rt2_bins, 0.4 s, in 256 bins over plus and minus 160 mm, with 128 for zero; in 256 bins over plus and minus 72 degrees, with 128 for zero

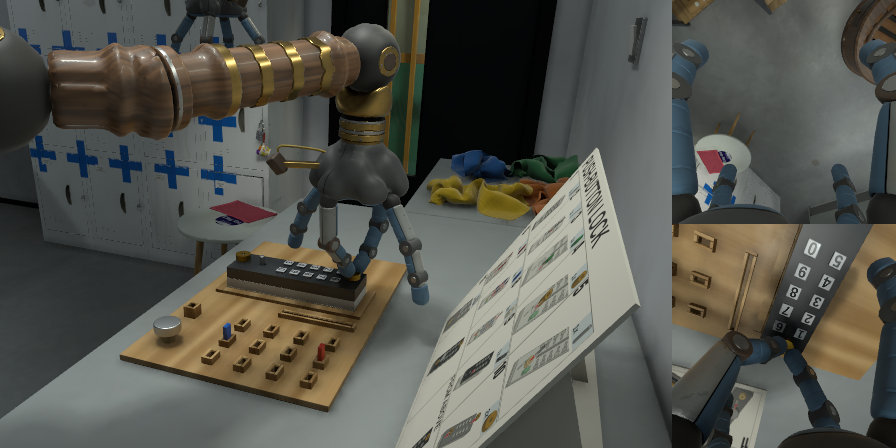R 822 -30 71, -3 2 -100, 62 78 0, 3, tips 0 -8 177, 116 0 176, 0 14 179, -116 0 177. L 489 543 284, 0 0 -100, 0 -100 0, 195, tips 0 110 179, 110 0 179, 0 -110 179, -110 0 179. Camera 840 -767 402, -5 94 -34, 100 7 3

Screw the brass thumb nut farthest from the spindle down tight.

0 128 128 130 128 128 127 255 128 128 128 128 128 128 128 128 128 128 128 128 128 128 128 128 128 128 0 128 128 128 128 128 128 128 128 128 128 128 128
